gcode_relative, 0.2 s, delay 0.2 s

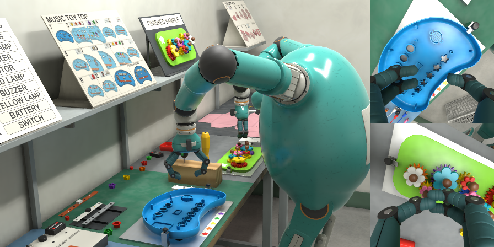R 321 -244 81, 0 0 -100, -50 87 0, 0, tips 0 -3 127, 12 1 129, -12 1 129. L 277 361 123, 0 0 -100, -78 -63 0, 44, tips 0 31 129, 12 -30 130, -12 -30 131. Base. Camera -385 1658 677, 44 -86 -25, -89 -45 -3

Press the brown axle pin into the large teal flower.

T1 G91 G1 X-11.0 Y5.2 Z-0.9 A0.0 B-0.1 C11.8 S0.0
T1 M100 (thumb) 0.0 0.5 -1.0
T1 M100 (index) 0.0 -1.0 0.1
T2 G91 G1 X0.0 Y0.0 Z0.0 A0.0 B0.0 C0.0 S43.6
